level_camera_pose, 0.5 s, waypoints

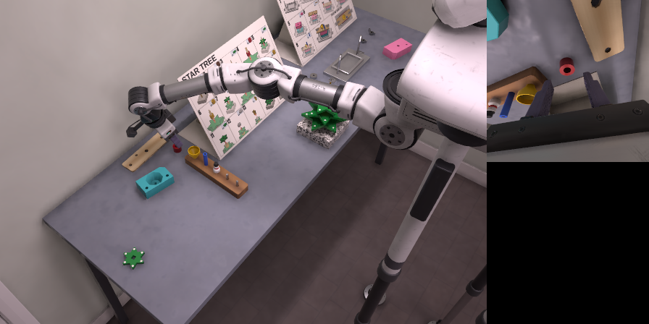R -236 1088 1012, 28 93 22, -62 0 79, 50. Base. Camera 1948, -1 77 64, 100 1 0
R441772503528593522438500579050 B500500500

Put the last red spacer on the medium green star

R441783503528593522438500579010
